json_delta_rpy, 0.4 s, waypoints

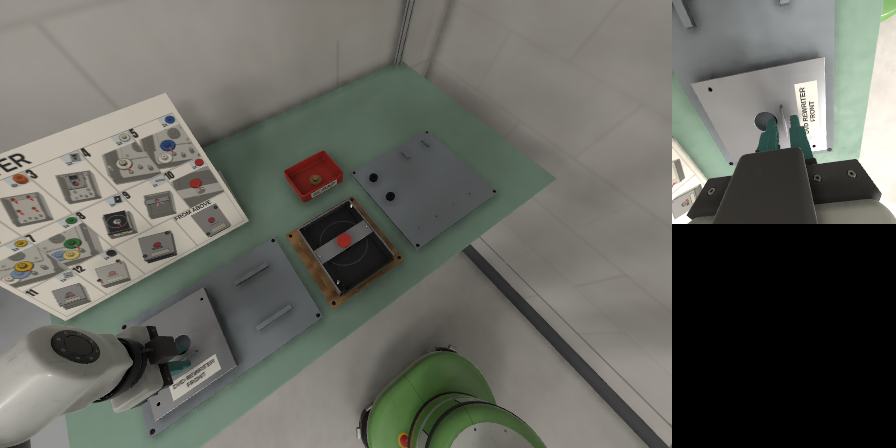R 630 414 43, 0 0 -100, -100 1 0, 19. Base. Head -34 64. Camera 493 160 542, 36 -25 -90, -57 -82 0

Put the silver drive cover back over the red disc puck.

{"arm": {"position": {"x": 0.8, "y": -1.3, "z": -11.5}, "rotation": {"roll": 0.1, "pitch": 0.0, "yaw": 0.0}, "grip": 0.15}}
